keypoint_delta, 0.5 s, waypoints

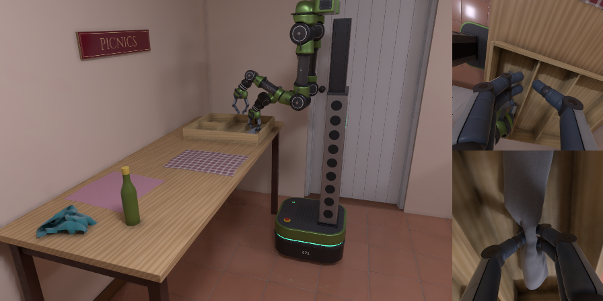R 177 689 2316, -1 100 0, 90 0 -43, 0, tips 0 -3 143, 12 9 147, -12 10 147. L 80 514 2150, 0 100 1, -99 0 14, 13, tips 0 16 145, 12 -15 146, -12 -14 146. Base. Camera 726, -1 34 94, 100 3 0

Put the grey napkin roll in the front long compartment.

R499500500466501517539501482t500473502i500519500m500518500 L500500500496500501505500500t500501500i500501501m500500500 B500500500
